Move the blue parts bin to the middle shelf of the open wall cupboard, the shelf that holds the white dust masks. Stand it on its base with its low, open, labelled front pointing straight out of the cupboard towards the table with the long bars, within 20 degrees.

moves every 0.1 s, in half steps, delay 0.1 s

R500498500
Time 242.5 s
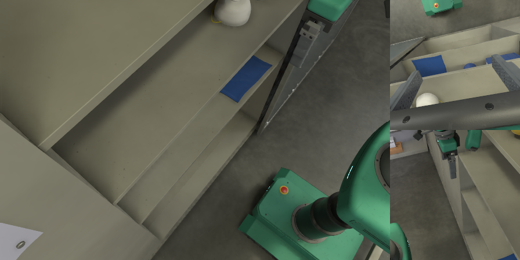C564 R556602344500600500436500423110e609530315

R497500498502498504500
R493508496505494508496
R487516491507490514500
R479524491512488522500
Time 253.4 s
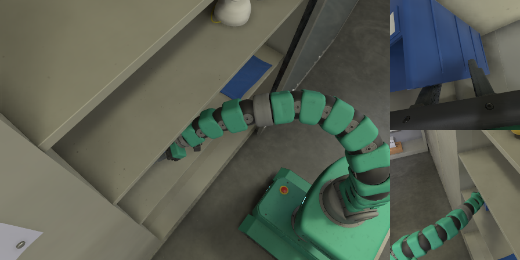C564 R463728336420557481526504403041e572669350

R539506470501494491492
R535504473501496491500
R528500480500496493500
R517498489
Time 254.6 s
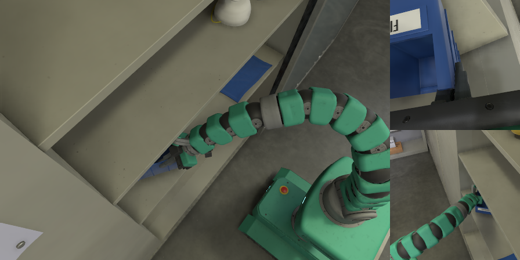C564 R472730329427565479531503405003e575663347

hold
R500486500
R502474497
R504468498
R504472498
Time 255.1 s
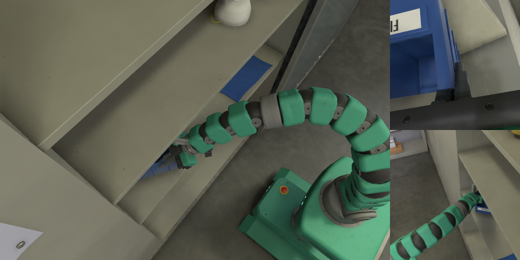C564 R472729329428566479531503405003e575662346

R503480499
hold
hold
hold
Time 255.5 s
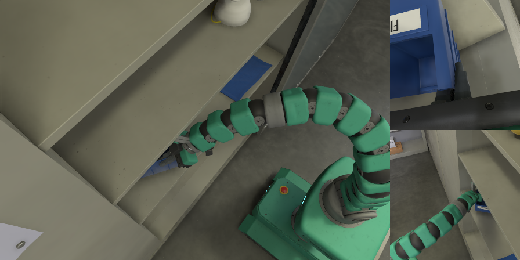C564 R472725329427565479530503405003e576660346

R518494490501504503500
R537492476501508503500
R562488464502512501500
R579492452501512498500
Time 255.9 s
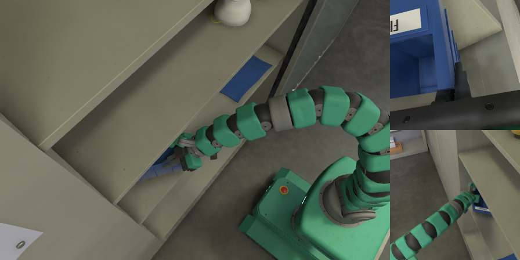C564 R476725327425564481527504404003e579657343

R592486448501516498500
R595490445499518497500
R598486445501518496500
R595486443501520496500
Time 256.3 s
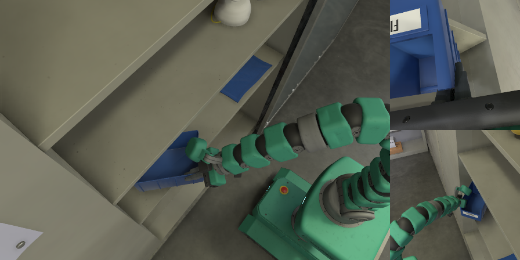C564 R496724314424565492513504401003e593647326

R596480441501522496500
R594474444501522498500
R594468447501522498500
R589452451500524500500
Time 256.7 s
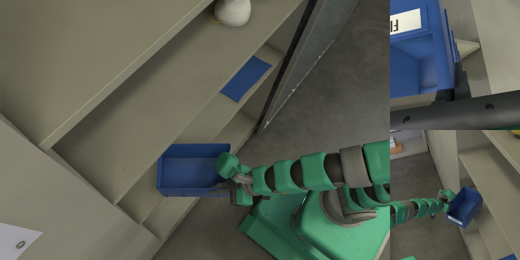C564 R514721304426567503499503400003e611641300

R579434456500524500500
R570418462502522501500
R554404473502518504500
R541390481501514506500
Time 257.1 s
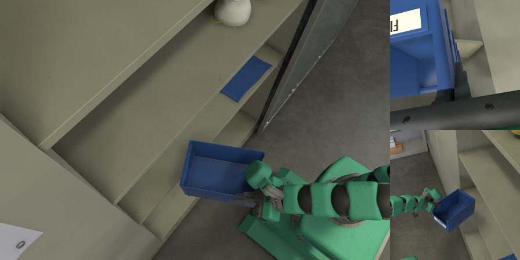C564 R533707294431570518478504403003e633641277

R526386493501512503500
R514382500502510504500
R506380506503506507500
R503380507501506506500
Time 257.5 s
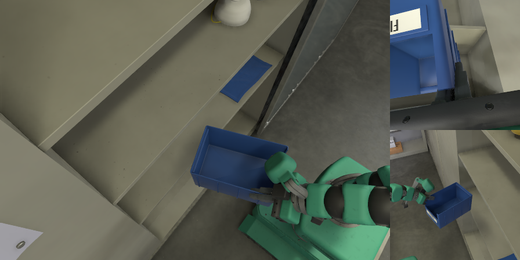C564 R539685293433570525468504405003e643637271

R502380511502506504500
R501380510503506507500
R501380510503506507500
R499378509502506504500
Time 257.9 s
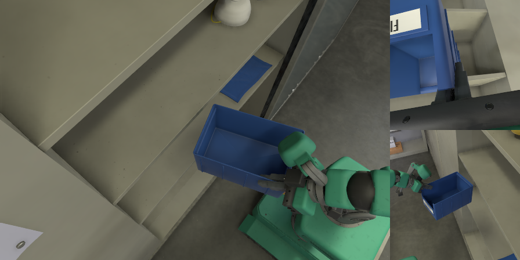C564 R540661295434569529462503407003e642630271

R492380516502506504500
R482386527503506507500
R465404546503508509500
R444428564503510507500
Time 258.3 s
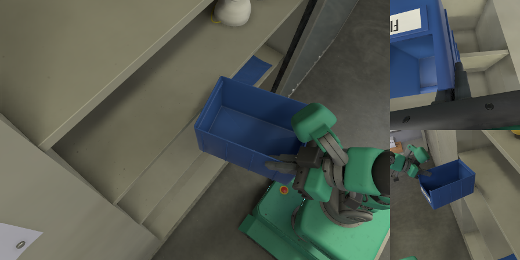C564 R538638300436569534456503410003e635621275

R431458577504510505500
R419484581504508505500
R420500582504508505500
R419502581504510505500
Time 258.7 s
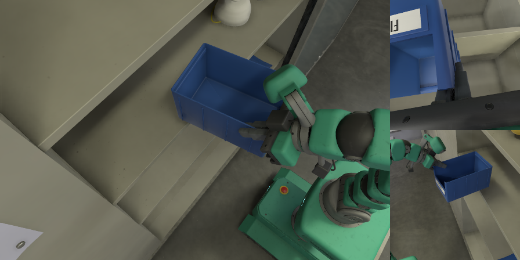C564 R526632313437568538451504413003e618618285

R420504582504510505500
R419508583502510504500
R422506583502508504500
R421506580504508505500
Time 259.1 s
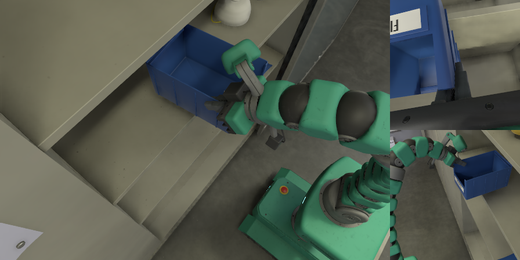C564 R507634333440567544444503417003e600621295

R427506574504508505500
R434502564504508505500
R438504562505506503500e413538553
R440514559503506502500e416544548
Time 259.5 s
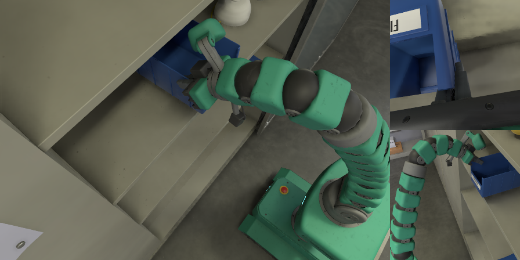C564 R492636348441565548439503421003e582627308

R444520552502504504500e432538534
R465526535503504502500e477512506
R487524516e510490488
R503508499e519484486
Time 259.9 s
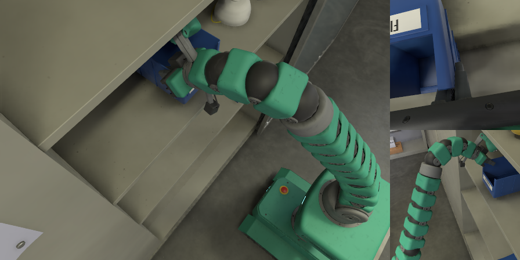C564 R482642357442565550437503422003e568635316

Re509492494
hold
hold
R500500500501500498540
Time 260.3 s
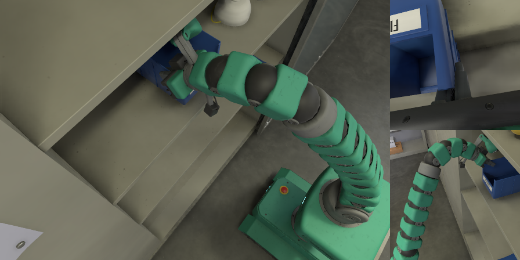C564 R482643357442564550436503423003e570633315

R500500500501500498540
R501500498501500498540
R501498498501500498540
hold
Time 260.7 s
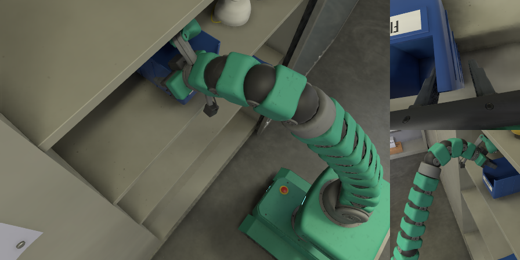C564 R482643357443565550436503423043e570634315

hold
R506494494
R519488486
R536480471
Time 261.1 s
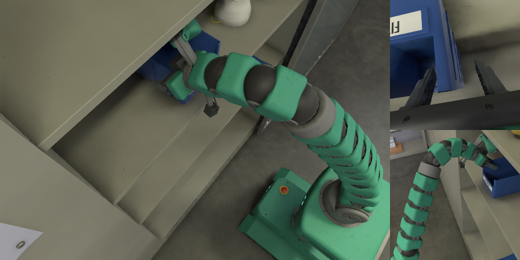C564 R483643357443565550436504423061e570634315

R557472453
R572470442498500499500
R584478433498500496500
R586484430496500495500
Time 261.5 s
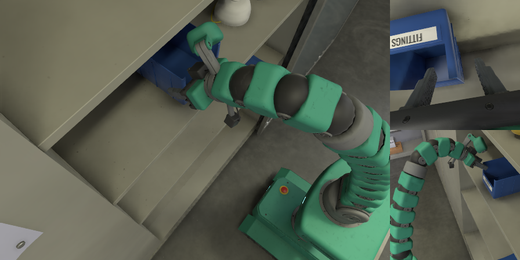C564 R495639347442565550437503423061e582627307

R585486432496500495500
R574490441494500494500
R556492455
R536492471
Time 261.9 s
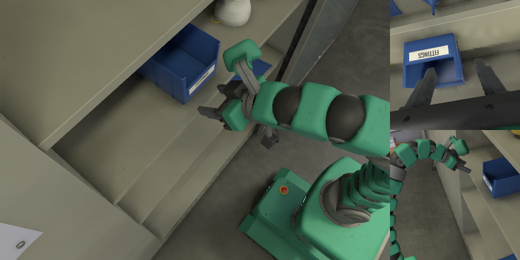C564 R511637334444567548437503422061e600621295

R516496487
hold
R500498500499500497500
hold
